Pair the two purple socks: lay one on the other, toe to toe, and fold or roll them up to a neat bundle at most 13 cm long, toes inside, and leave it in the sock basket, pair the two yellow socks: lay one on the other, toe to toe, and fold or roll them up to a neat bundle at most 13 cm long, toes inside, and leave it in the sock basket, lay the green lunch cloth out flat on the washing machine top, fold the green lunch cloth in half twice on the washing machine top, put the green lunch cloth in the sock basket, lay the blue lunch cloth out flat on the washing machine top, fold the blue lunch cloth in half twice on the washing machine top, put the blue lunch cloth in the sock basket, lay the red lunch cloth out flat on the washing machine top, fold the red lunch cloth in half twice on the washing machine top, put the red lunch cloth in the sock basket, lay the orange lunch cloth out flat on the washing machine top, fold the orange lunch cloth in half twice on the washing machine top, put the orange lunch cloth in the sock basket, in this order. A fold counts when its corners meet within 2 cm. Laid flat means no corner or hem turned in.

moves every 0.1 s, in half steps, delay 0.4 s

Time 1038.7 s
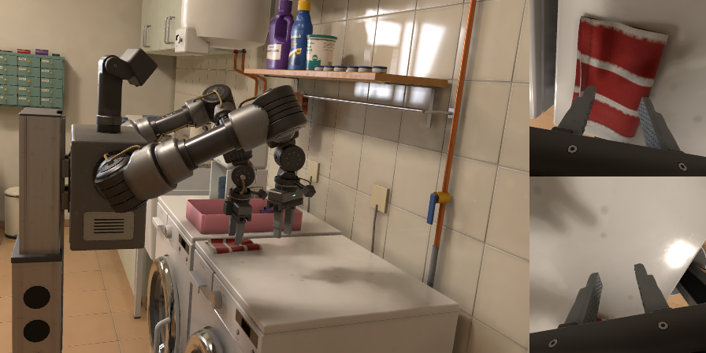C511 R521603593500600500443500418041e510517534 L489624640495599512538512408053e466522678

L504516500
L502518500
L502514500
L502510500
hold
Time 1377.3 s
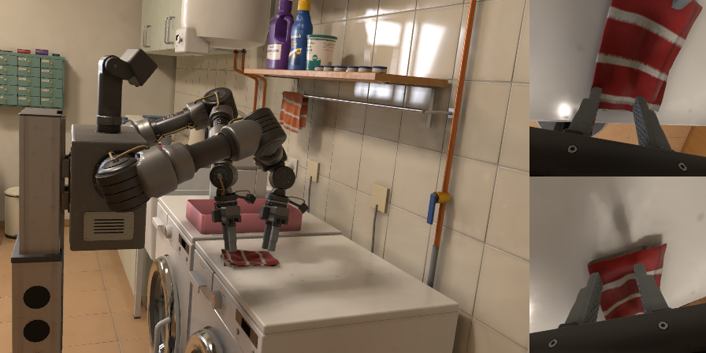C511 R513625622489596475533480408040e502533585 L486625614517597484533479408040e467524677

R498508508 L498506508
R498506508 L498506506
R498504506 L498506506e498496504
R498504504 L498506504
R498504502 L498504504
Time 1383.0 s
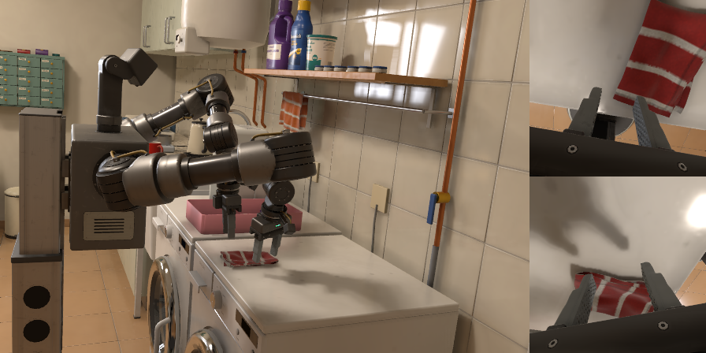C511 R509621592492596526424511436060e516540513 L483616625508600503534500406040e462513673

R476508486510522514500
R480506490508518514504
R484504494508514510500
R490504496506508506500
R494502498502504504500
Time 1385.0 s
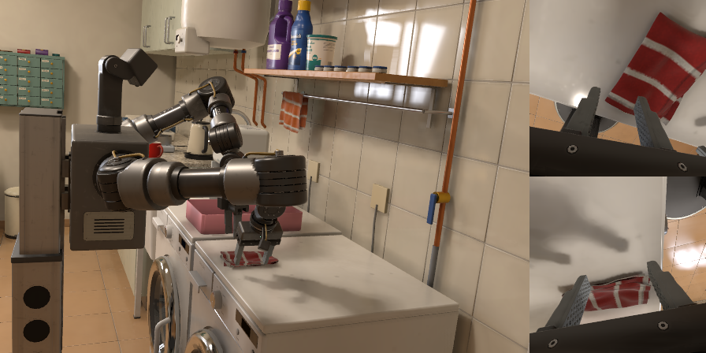C511 R501621584485590540406500466070e512546495 L487616624506600501556498417043e463516674

R508480486494500498500 L522500496496462504503
R508484486494500496500 L522502496496466502500
R510484486494500498500 L522502496496468502500
R510484488494500498500 L522502496498468504500
R510484488494500498500 L522502496498468504500
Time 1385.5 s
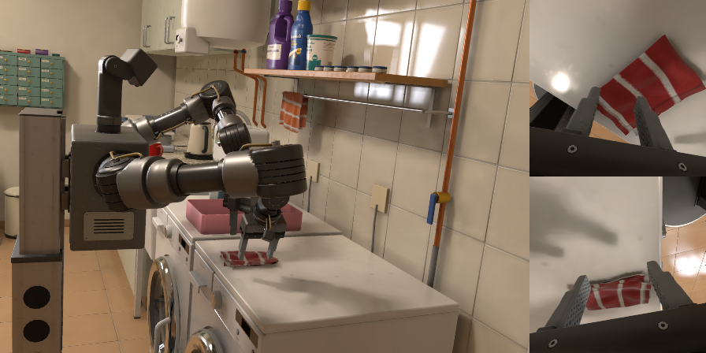C511 R504616581487593535406500466070e511542496 L492616623502600498579497438043e464518674

R508486486494500498500 L524504496498468504500
R508484484494500498500 L526506496498466504500
R510484484494500498500 L530510494498464504500
R512484484494500498500 L532510494498464504500
R510484482494500498500 L532512494498466504500
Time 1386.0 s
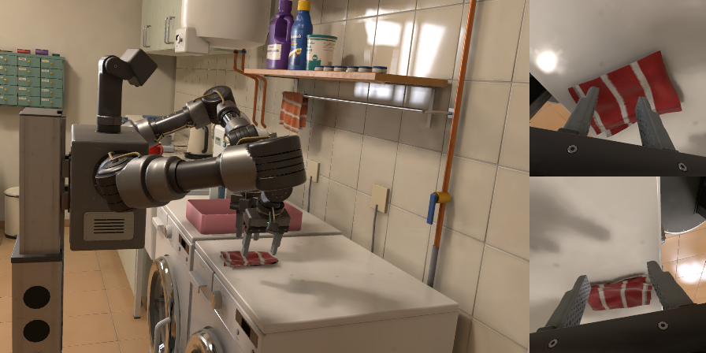C511 R506612577489595530406500466070e509537495 L499617622500600496594499466046e467523673

R510484482494500498500 L530512494498466504500
R510484484494500496500 L530512494498466504500
R510486484494500498500e492478502 L528510496498468502500
R508488486494500498500e494482502 L528510496500472502500
R508488486494500498500e494486500 L524510494500474502500
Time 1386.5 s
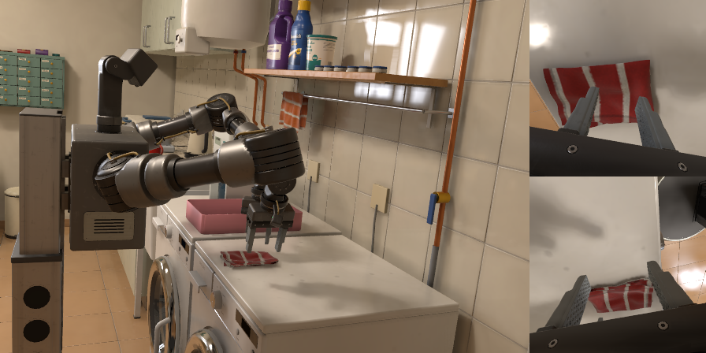C511 R509608573490596526406500466070e508534494 L506619620497600494600503496046e470529670

R506490488 L522510494500478502500
R506492490 L518508498498482502503
R504494494498500500500 L512506498498488502500
R502496496 L506504500500492500500
L504500500500496500500
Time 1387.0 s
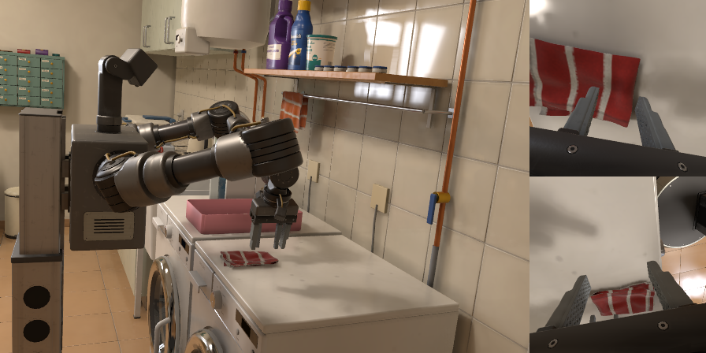C511 R511605569492597521406500466070e506530494 L513622619496600492598505521046e472534666

hold
hold
hold
hold
hold
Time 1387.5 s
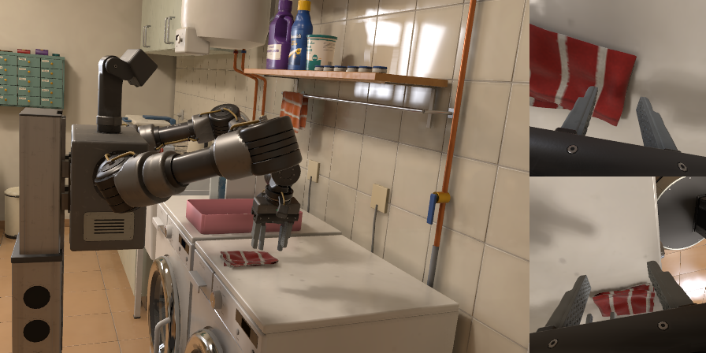C511 R512604568492598520406500466070e506530494 L515623619496600491596506528049e473536665

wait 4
L500508500
L500516500e502504498
L498522500
L498522500
L498522500
L500518500
L500512500
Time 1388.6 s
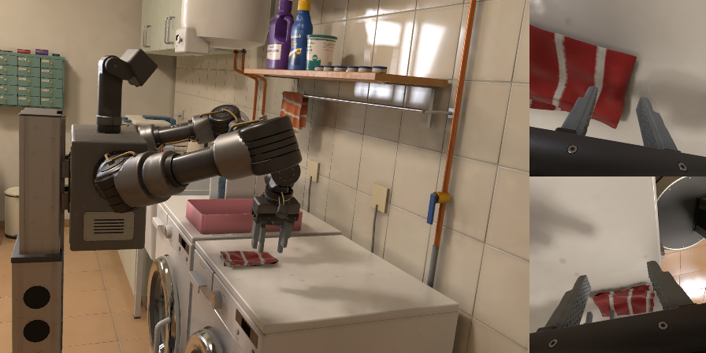C511 R512604568492598520406500466070e506530494 L515625619496600491596506528049e473537665

L500510500
L500508500
L500506500
L500504500
hold
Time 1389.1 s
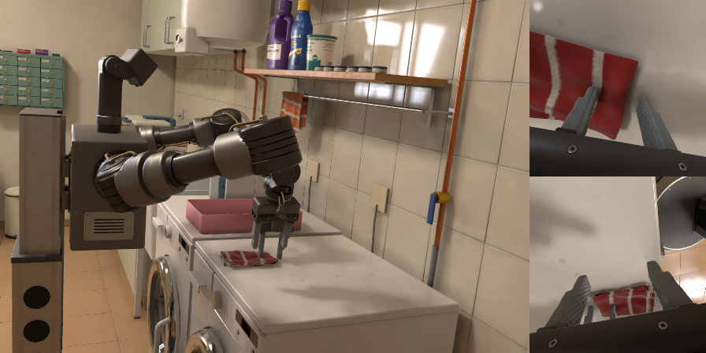C511 R512604568492598520406500466070e506530494 L515630619496600491596506528049e474540665

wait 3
L498500500500500500494
L496500500500500502490
L494500500
L494502498500500502495
L492500498498500502500
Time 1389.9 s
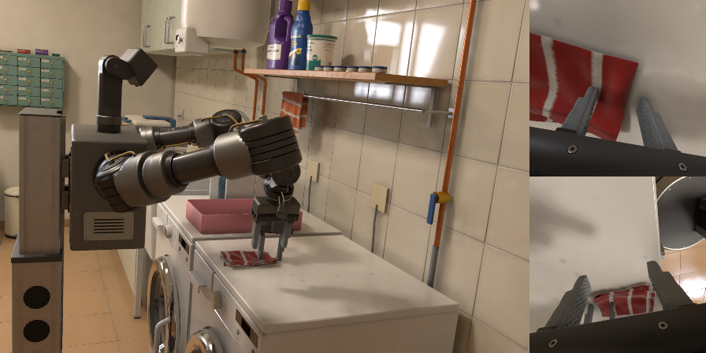C511 R512604568492598520406500466070e506530494 L515631619496600491596506528049e474540665

L494500498498500502492
L494500500498500502500
L494502498500500504497
L494502498500500504500
L494500498498500504493
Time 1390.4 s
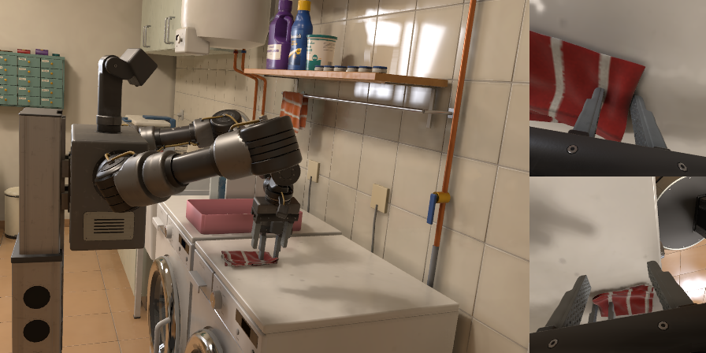C511 R512604568492598520406500466070e506530494 L514630618495599491596508527034e474540665

L494500498
L494502500
L496502500
hold
hold
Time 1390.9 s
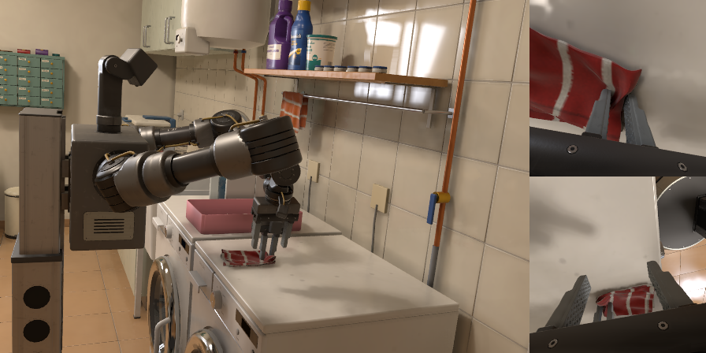C511 R512604568492598520406500466070e506530494 L512630618491599489596511527017e474541666

R500500502 L500502500500500500503
hold
hold
L500502500500500500497
hold
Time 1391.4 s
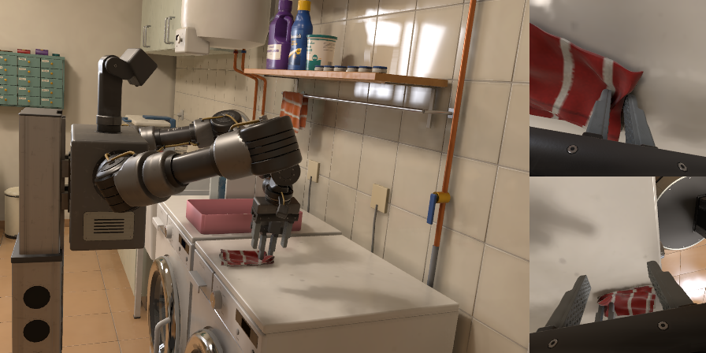C511 R512604568492598520406500466070e506530494 L512630618491599489595511527017e474541666

hold
L500502500502500492503
L500504500506500486500
hold
L500504500502500496494
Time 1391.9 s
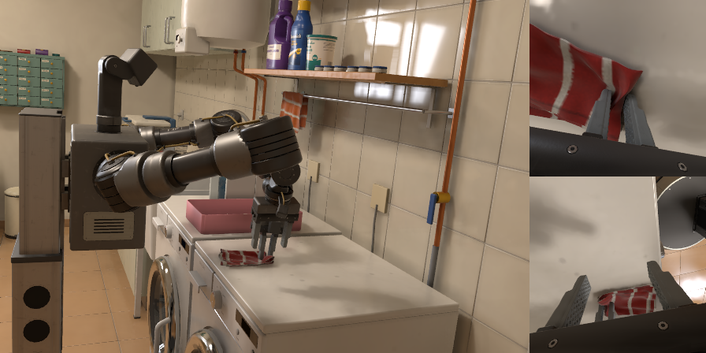C511 R512604568492598520406500466070e506530494 L512630618491599489595511528018e474541666

L498504498
R500500500 L496504498498500502490
hold
L496504500498500502497
L494504498500500502500
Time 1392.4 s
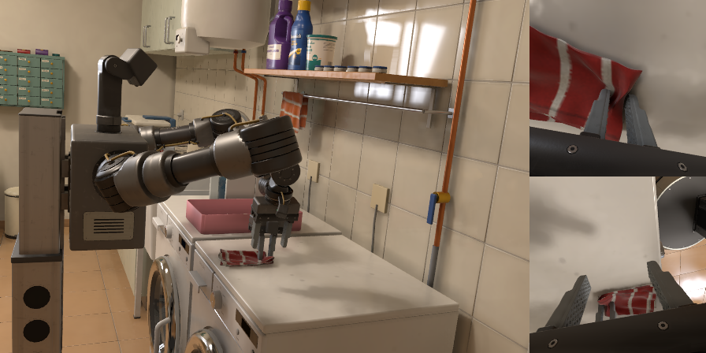C511 R512604568492598520406500466070e506530494 L511630618498600492596505528015e474540667

L494504498500500502496
hold
L496506500
L494506500
L494506498
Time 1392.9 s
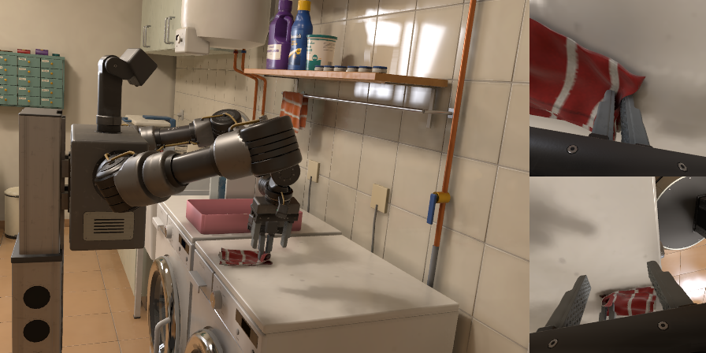C511 R512604568492598520406500466070e506530494 L510630617496600491596507528008e474540667

hold
hold
hold
hold
hold
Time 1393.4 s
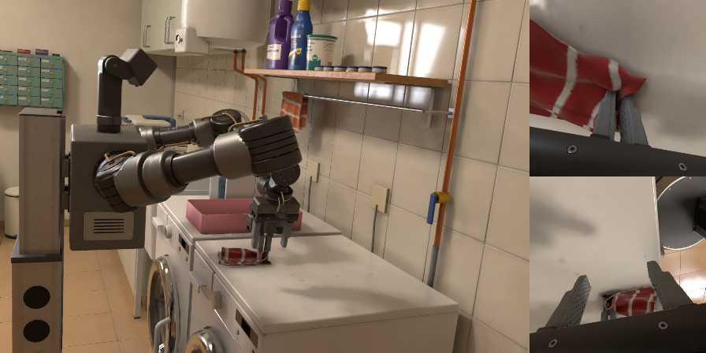C511 R512604568492598520406500466070e506530494 L510630617496600491596507528008e474540668

L498504500500500500500
L498500502502500500500
L498496502
L500492502502500500500
L500486502
L500482500500500502500
L498478500
L498474498500500504500
L498474498
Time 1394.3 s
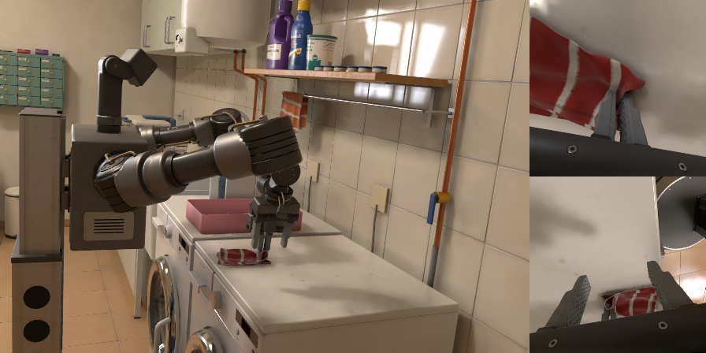C511 R512604568492598520406500466070e506530494 L509629617495600493596506528007e474539667

L498476498498500502500
L498482500498500502500
L498488502
L498494500500500502500
hold
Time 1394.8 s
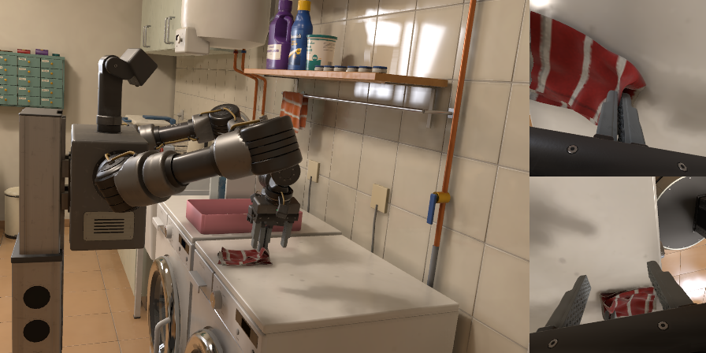C511 R512604568492598520406500466070e506530494 L509623617493599492596509528004e473535666

hold
hold
hold
hold
L500504500
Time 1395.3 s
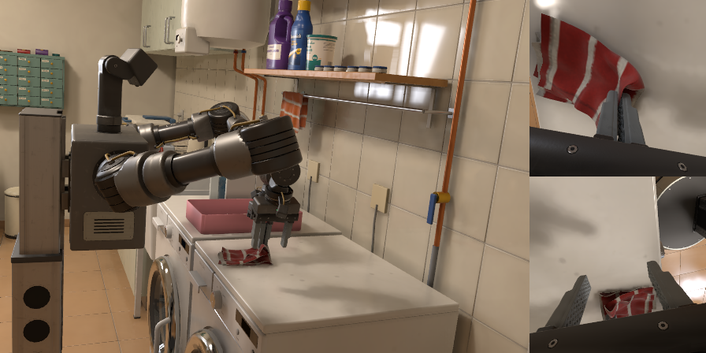C511 R512604568492598520406500466070e506530494 L509621617492599492596510528004e473534666

L502510500
L502518502500500498500
L502524502e502508502
L500526502500500496500
L502524500
L502522502502500496500
L504518502502500496504
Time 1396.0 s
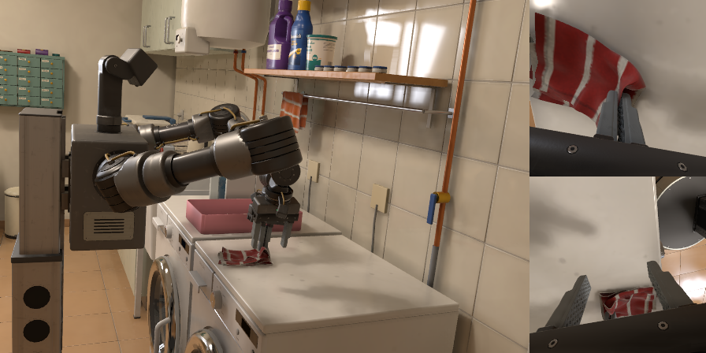C511 R512604568492598520406500466070e506530494 L509625617493599492596509528004e473536667

L504510502502500496500
L502506502502500496508
L504502502502500496500
L504500502502500496507
L506500502
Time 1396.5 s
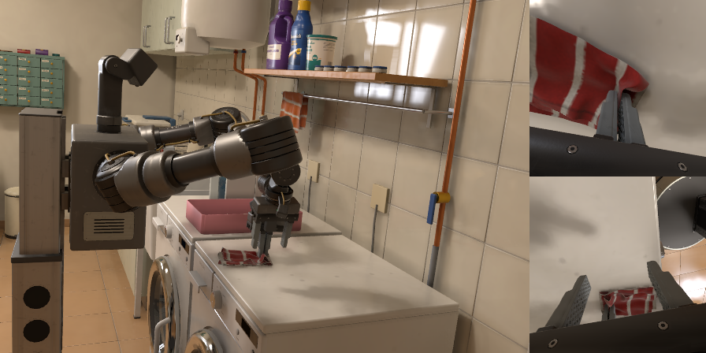C511 R512604568492598520406500466070e506530494 L510629618496600493596506528006e474538667

L506500502500500498507
L508500502500500498500
L508500504500500498507
L508500504
L508500504500500500507
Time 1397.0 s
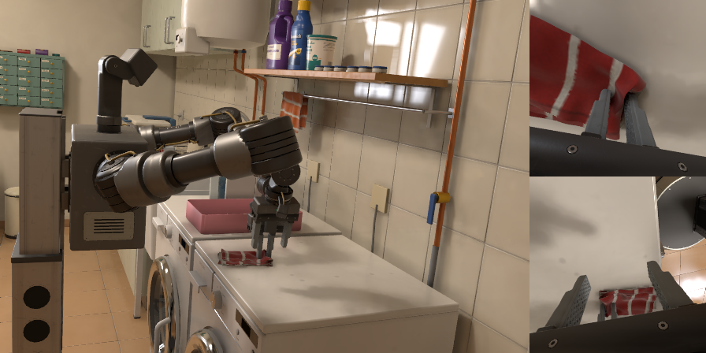C511 R512604568492598520406500466070e506530494 L511630618498600494596503528026e474539666

L508500502
L508500502500500500505
L508500502
L506498502
L502496502
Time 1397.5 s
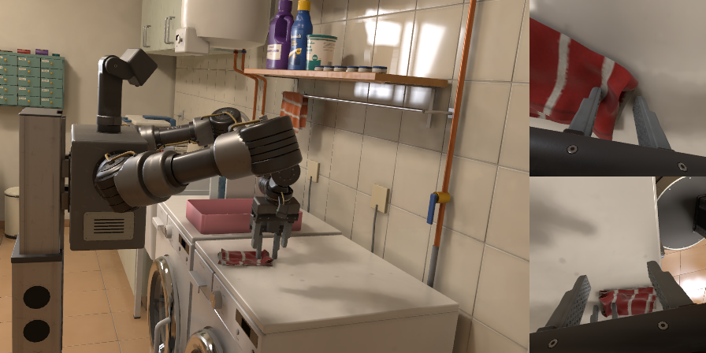C511 R512604568492598520406500466070e506530494 L513630619499600494596503528040e474539666

L500490500
L496484500500500502500
L496478498498500504503
L496476498498500504500
L496476498498500504500
